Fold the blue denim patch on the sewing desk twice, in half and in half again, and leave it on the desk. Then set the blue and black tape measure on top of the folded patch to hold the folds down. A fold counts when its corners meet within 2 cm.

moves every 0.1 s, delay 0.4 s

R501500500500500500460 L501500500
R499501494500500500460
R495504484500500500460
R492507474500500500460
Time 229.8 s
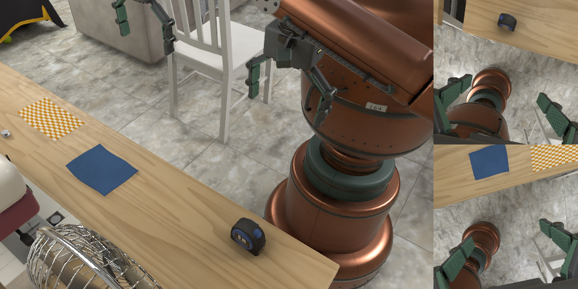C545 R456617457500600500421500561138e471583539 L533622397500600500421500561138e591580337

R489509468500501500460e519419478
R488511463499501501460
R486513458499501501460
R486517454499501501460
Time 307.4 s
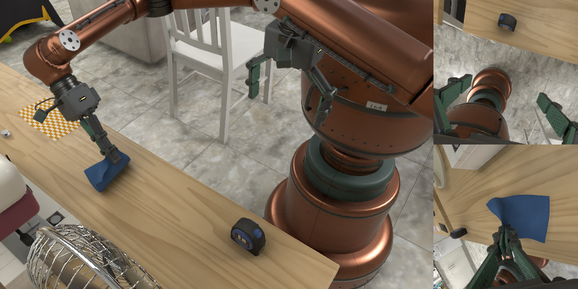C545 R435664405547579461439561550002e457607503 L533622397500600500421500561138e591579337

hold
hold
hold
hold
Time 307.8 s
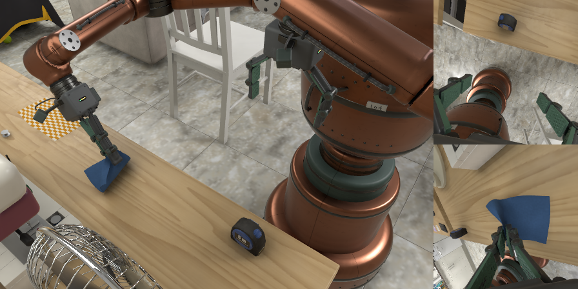C545 R435664405547579461439561550000e457607503 L533622397500600500421500561138e591579337

hold
hold
hold
hold
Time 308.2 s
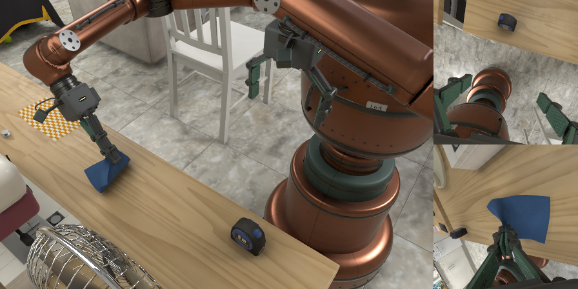C545 R435664405547579461439561550002e457607503 L533622397500600500421500561138e591579337

hold
hold
hold
hold
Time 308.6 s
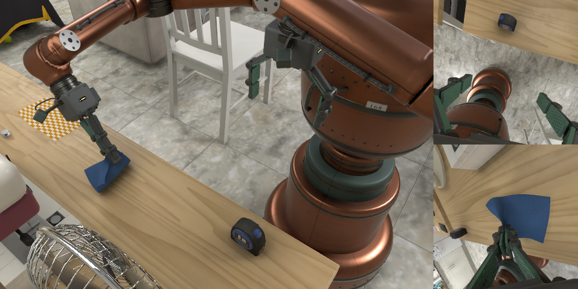C545 R435664405547579461439561550003e457607503 L533622397500600500421500561138e591579337

hold
hold
hold
hold
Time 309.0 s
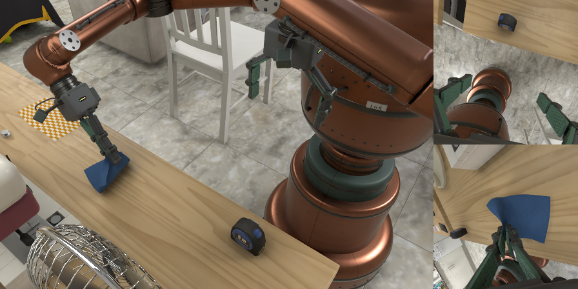C545 R435664405547579461439561550003e457607503 L533622397500600500421500561138e591579337

hold
hold
hold
hold
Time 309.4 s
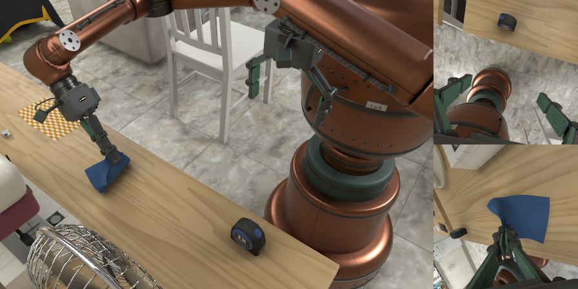C545 R435664405547579461439561550000e457607503 L533622397500600500421500561138e591579337

hold
hold
hold
hold
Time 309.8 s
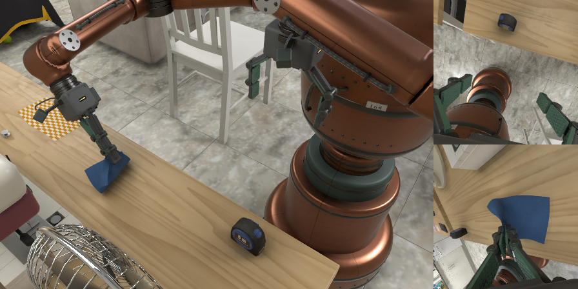C545 R435664405547579461439561550002e457607503 L533622397500600500421500561138e591579337

hold
hold
hold
hold
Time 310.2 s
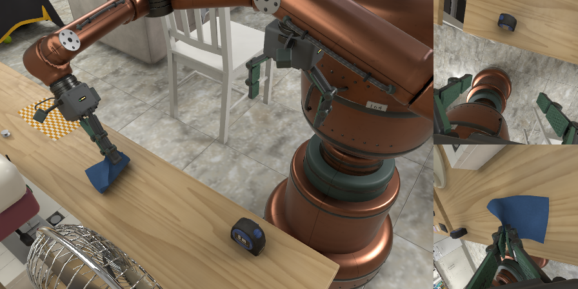C545 R435664405547579461439561550003e457607503 L533622397500600500421500561138e591579337

hold
hold
hold
hold
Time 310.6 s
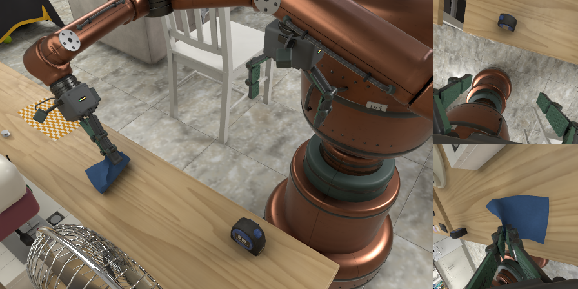C545 R435664405547579461439561550002e457607503 L533622397500600500421500561138e591579337

hold
hold
hold
hold
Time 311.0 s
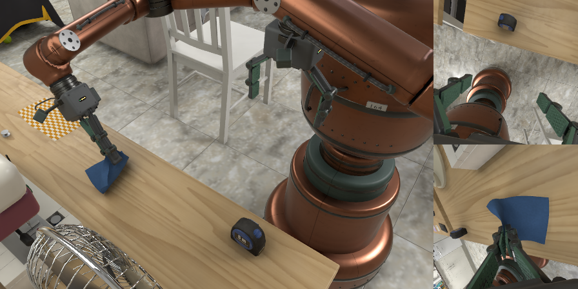C545 R435664405547579461439561550000e457607503 L533622397500600500421500561138e591579337

hold
hold
hold
hold
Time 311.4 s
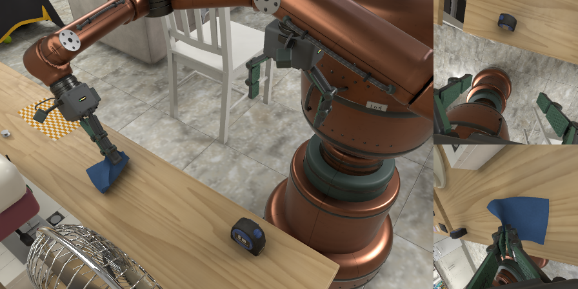C545 R435664405547579461439561550002e457607503 L533622397500600500421500561138e591579337

hold
R505499497501500501500
R511499493502500502500
R516499488502500503500
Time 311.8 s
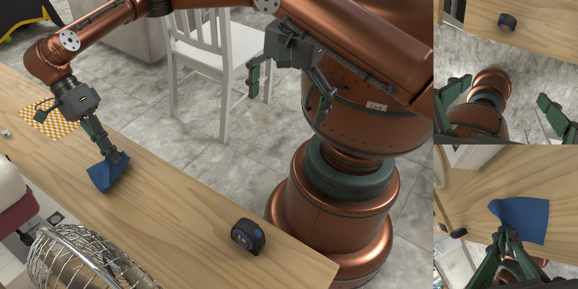C545 R435664405547579461439561550004e457607503 L533622397500600500421500561138e591579337

R518499487502500503500
R519498485503500503500
R521498484503500504500
R523498483503500504500
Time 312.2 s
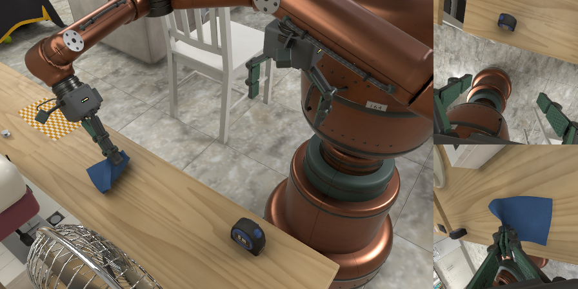C545 R438664403546581463438559551001e457606503 L533622397500600500421500561138e591579337

R526499483503500505500
R527498482504500505500
R527498481504500505500
R527498481504500505500
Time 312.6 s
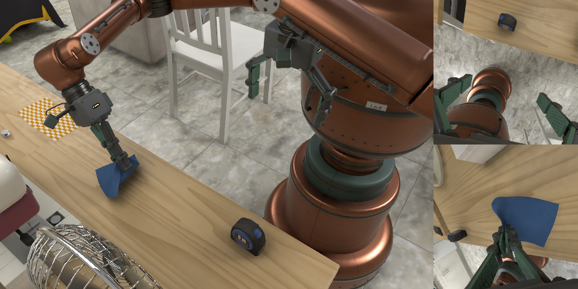C545 R445664398542584466435554553000e456606501 L533622397500600500421500561138e591579337

R527499482504500504500
R526498482503500504500
R526499482504500504500e499499482
R525498483503500505500
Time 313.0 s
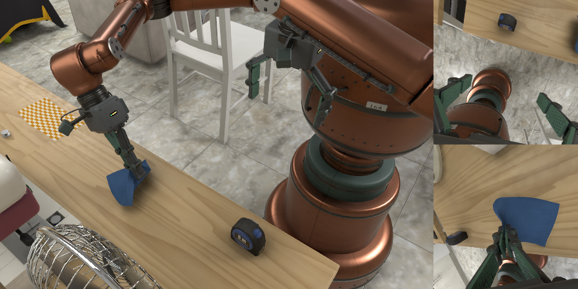C545 R454664392537588470432548556001e456606497 L533622397500600500421500561138e591579337

R524498484503500504500
R522499486503500504500
R520500487503500503500
R517500488503500503500
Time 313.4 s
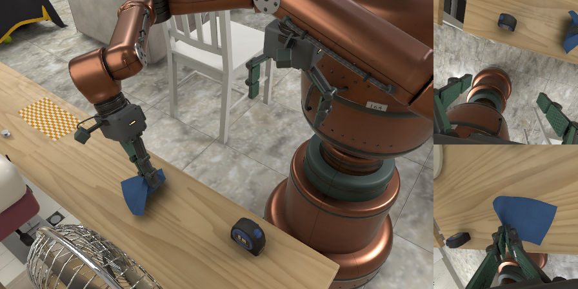C545 R462663386533591473430542558003e456607493 L533622397500600500421500561138e591579337

R515499490502500503500
R511499494
hold
R501499499
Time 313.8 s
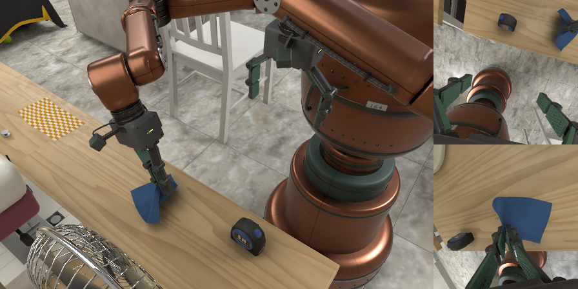C545 R469663381529593477428537559002e456607486 L533622397500600500421500561138e591579337

hold
hold
hold
R502501499502498502500
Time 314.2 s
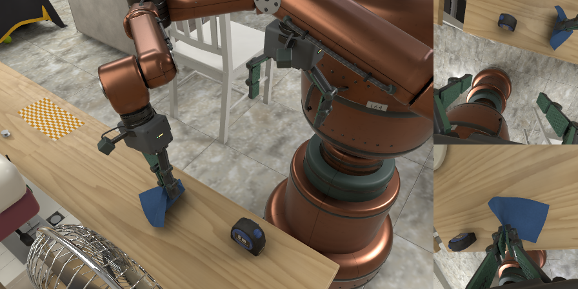C545 R473663379526594478428534560004e456607483 L533622397500600500421500561138e591579337

R502502498504495505500
R503503495506493508500
R503506494507492510500
R505507493507491511500
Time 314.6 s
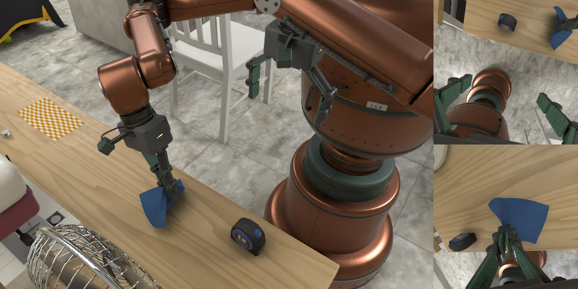C545 R473663379526594479427534560004e456607482 L533622397500600500421500561138e591579337

R506509493508491512500
R506508493508491513500
R506509493508490513500
R506507494507491513500
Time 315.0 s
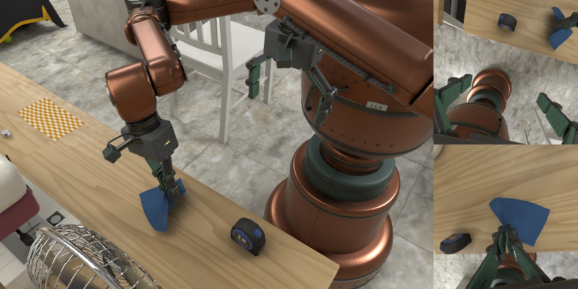C545 R474664377519597487420523555003e456607476 L533622397500600500421500561138e591579337

R505507494506491512500
R505507495505492511500
R504506495504493510532
hold
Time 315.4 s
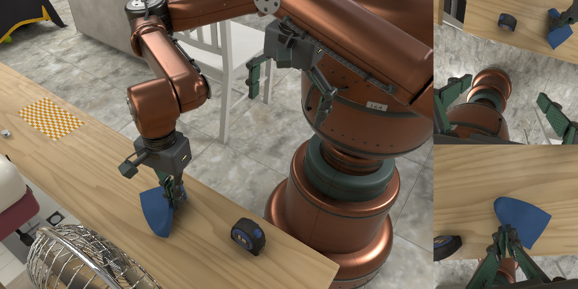C545 R476668374503600499411503546004e459607463 L533622397500600500421500561138e591579337

hold
hold
hold
hold
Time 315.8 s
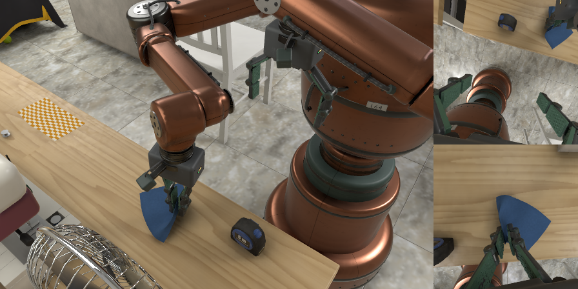C545 R477670372492600504408491538016e461607457 L533622397500600500421500561138e591579337

R501499500
R503494500499504499500
R505488499499507498500
R506482498498511497500
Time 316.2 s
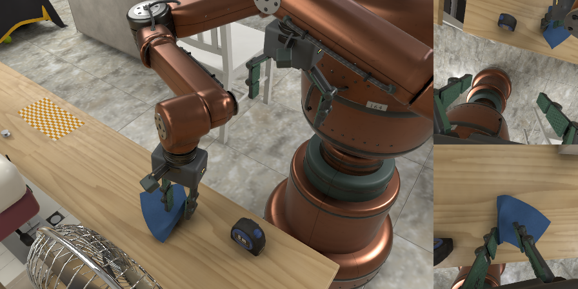C545 R477670372491600504408490538036e461607456 L533622397500600500421500561138e591579337

R506479497498512496500
R505482498498512496500
R503485498498511497500
R502492499499508498500
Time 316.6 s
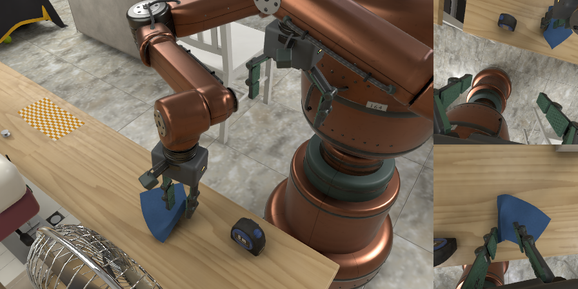C545 R478667372493600503411492544036e461606456 L533622397500600500421500561138e591579337

hold
hold
hold
hold
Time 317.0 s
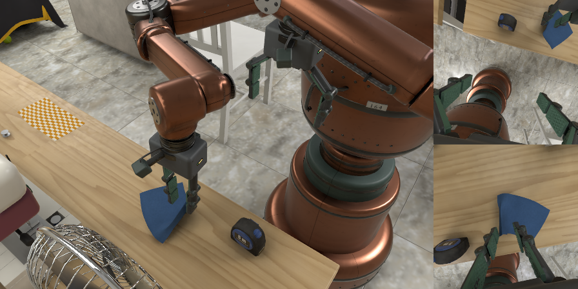C545 R480661371497600502417497556036e460604457 L533622397500600500421500561138e591579337

R500499501
hold
hold
R500500498500504500486e500497498
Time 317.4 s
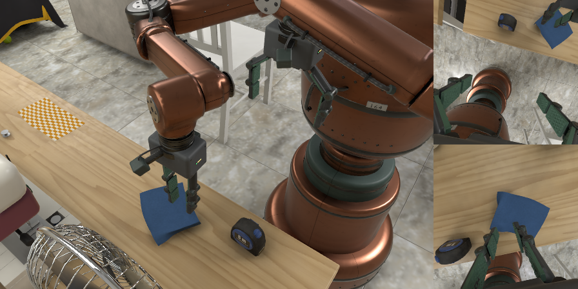C545 R480661371498600502418497557036e460604457 L533622397500600500421500561138e591579337

R500501495500508500500
R498503492500513500500
R497504491500516500500
R496506491500518500500
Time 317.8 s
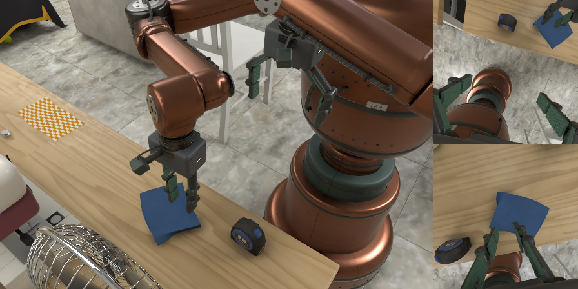C545 R480661371498600502418497558035e460604457 L533622397500600500421500561138e591579337

R496506491499519500500
R497508491499520500500
R496509490499520500500
R496509490500520500500
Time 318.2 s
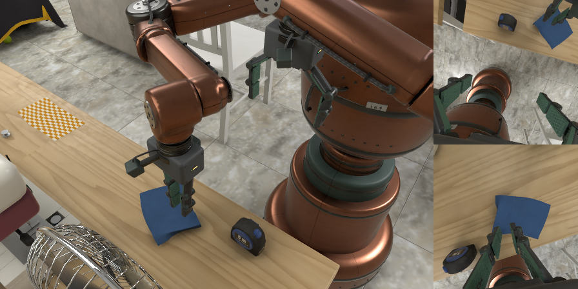C545 R479662368498600502430497571022e461604454 L533622397500600500421500561138e591579337

R496508491500518500500
R498508492500516500500
R499508494499513500500
R499511496499508500500
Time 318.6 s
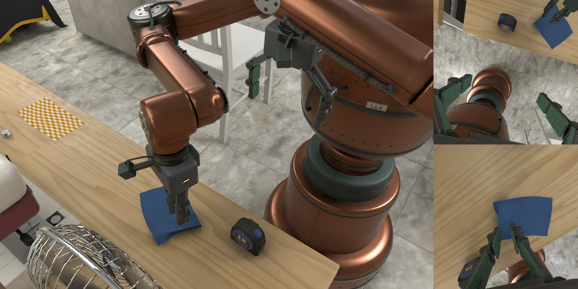C545 R477666365499600502449498586022e463607451 L533622397500600500421500561138e591579337

R500514498
R500515499500501501500
R500514500
R500511500
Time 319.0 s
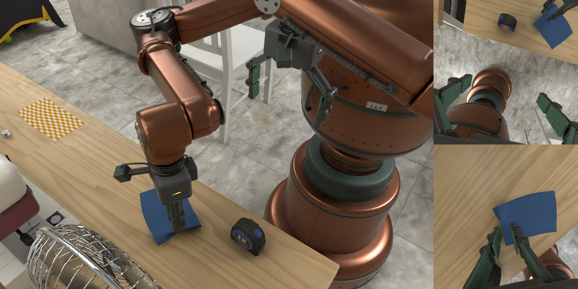C545 R476669362500600502465498594022e464609450 L533622397500600500421500561138e591579337

R500507501
hold
R500501501
hold
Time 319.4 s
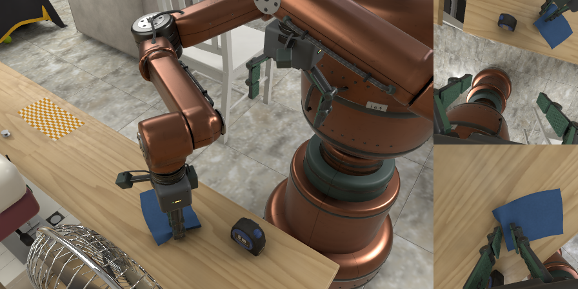C545 R476673362499600502466498594022e464611449 L533622397500600500421500561138e591579337

hold
R501501500500500500492
R501500500
hold
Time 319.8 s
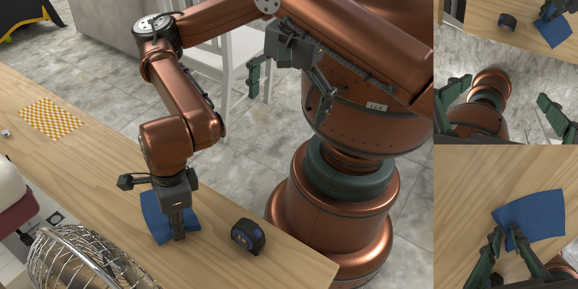C545 R476675362499600502465498594022e464612450 L533622397500600500421500561138e591579337

hold
hold
hold
hold
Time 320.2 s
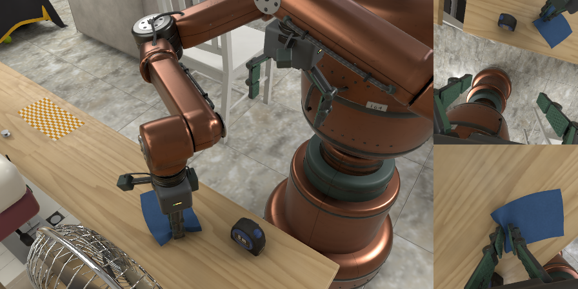C545 R476675362499600502466498594014e464612450 L533622397500600500421500561138e591579337

hold
hold
hold
hold
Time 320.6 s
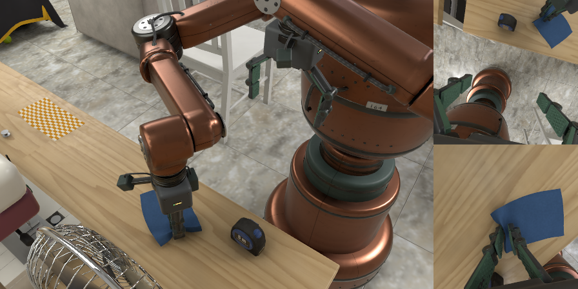C545 R476675362499600502465498594014e464612450 L533622397500600500421500561138e591579337

hold
hold
hold
hold
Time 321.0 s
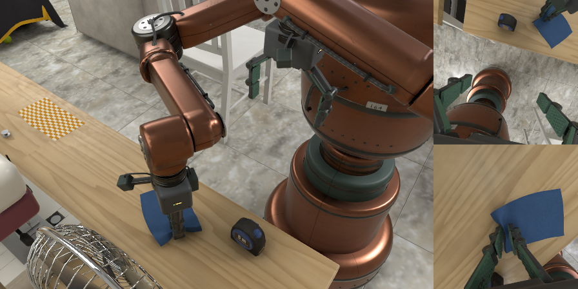C545 R476675362499600502465498594014e464612450 L533622397500600500421500561138e591579337

hold
hold
hold
hold
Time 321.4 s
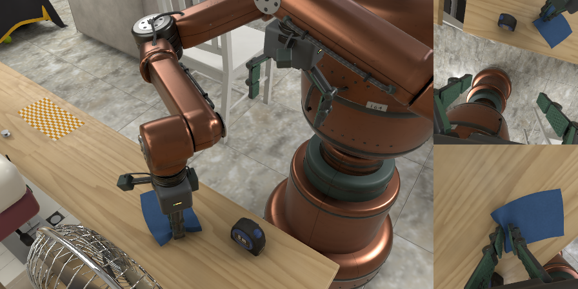C545 R476675362499600502465498594014e464612450 L533622397500600500421500561138e591579337

hold
hold
hold
hold
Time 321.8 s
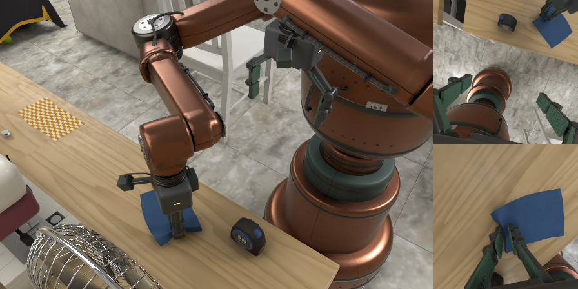C545 R476675362499600502465498594014e464612450 L533622397500600500421500561138e591579337

hold
hold
hold
hold
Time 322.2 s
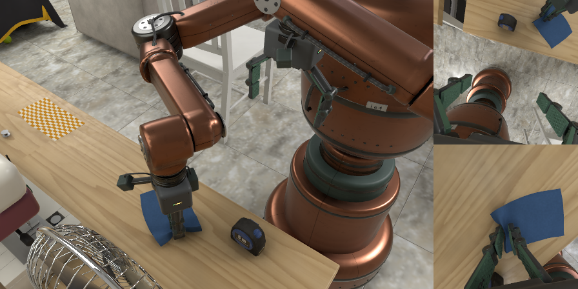C545 R476675362499600502465498594014e464612450 L533622397500600500421500561138e591579337

hold
hold
hold
hold
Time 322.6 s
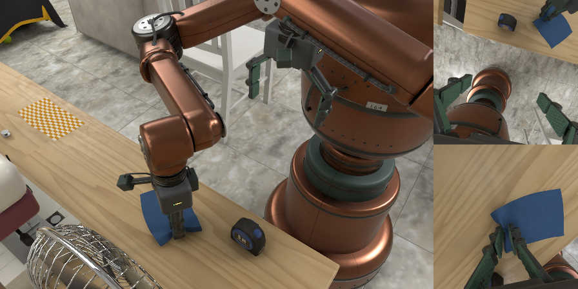C545 R476675362499600502465498594014e464612450 L533622397500600500421500561138e591579337

hold
hold
hold
hold
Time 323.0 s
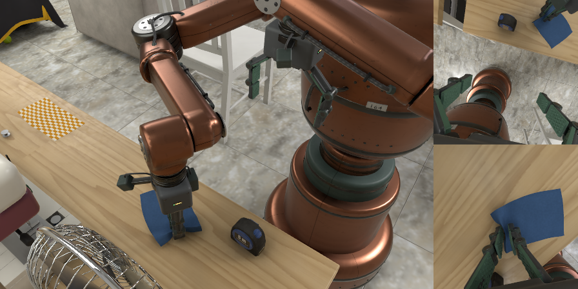C545 R476675362499600502465498594014e464612450 L533622397500600500421500561138e591579337

hold
hold
hold
hold
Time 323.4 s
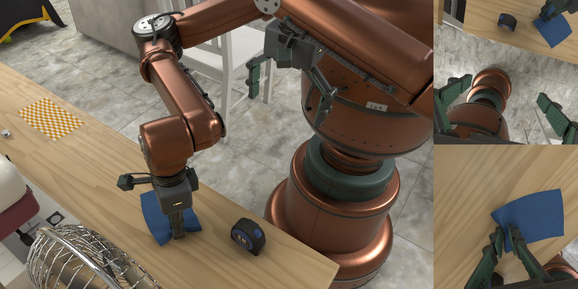C545 R476675362499600502465498594014e464612450 L533622397500600500421500561138e591579337

hold
hold
hold
hold
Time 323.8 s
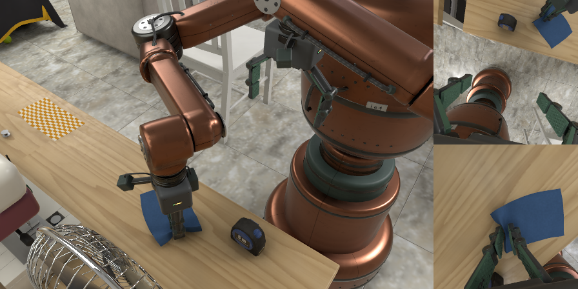C545 R476675362499600502465498594014e464612450 L533622397500600500421500561138e591579337

hold
hold
hold
hold
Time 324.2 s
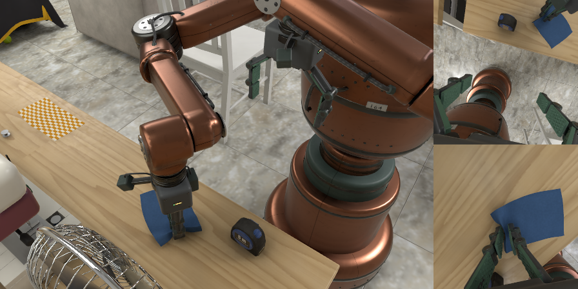C545 R476675362499600502465498594014e464612450 L533622397500600500421500561138e591579337

hold
hold
hold
R501500500500500500495
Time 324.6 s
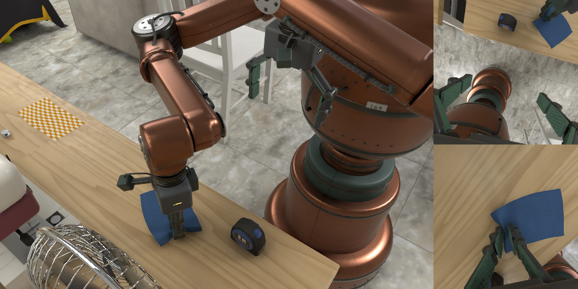C545 R476675362499600502465498594014e464612450 L533622397500600500421500561138e591579337

hold
hold
hold
hold
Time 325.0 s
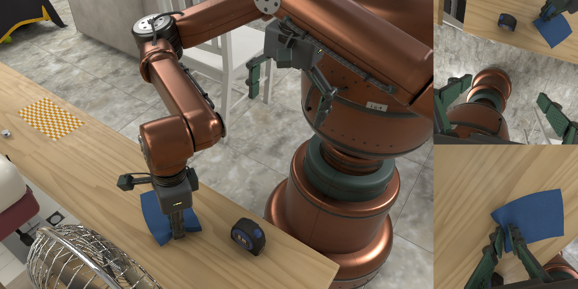C545 R476675362499600502465498594014e464612450 L533622397500600500421500561138e591579337

hold
hold
hold
hold
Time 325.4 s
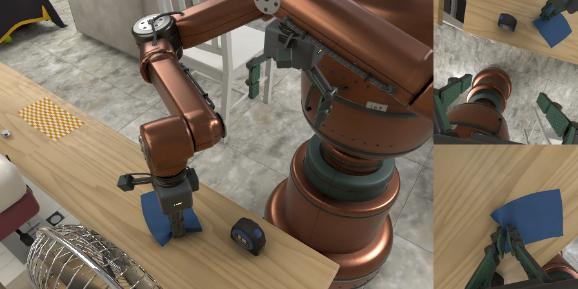C545 R477675362499600502465498594008e464612449 L533622397500600500421500561138e591579337

hold
hold
hold
hold
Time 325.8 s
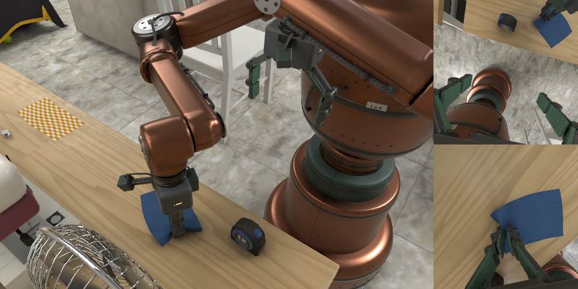C545 R477675362499600502465498594008e464612449 L533622397500600500421500561138e591579337

hold
hold
hold
hold
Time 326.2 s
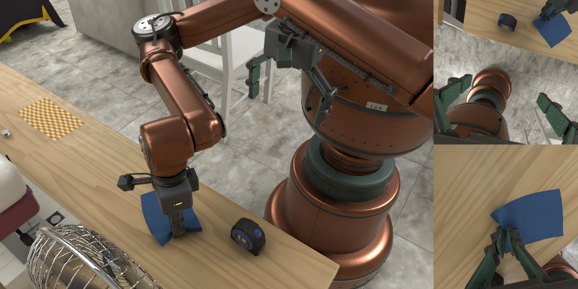C545 R477675362499600502465498594008e464612449 L533622397500600500421500561138e591579337

hold
hold
hold
hold
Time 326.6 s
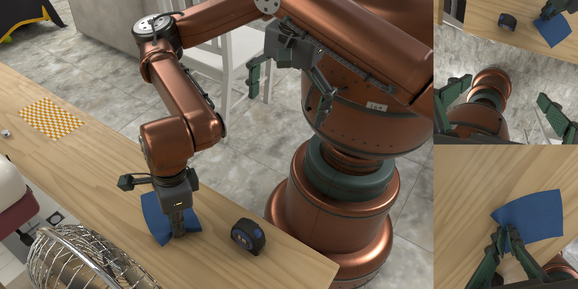C545 R477675362499600502465498594008e464612449 L533622397500600500421500561138e591579337

hold
hold
hold
hold
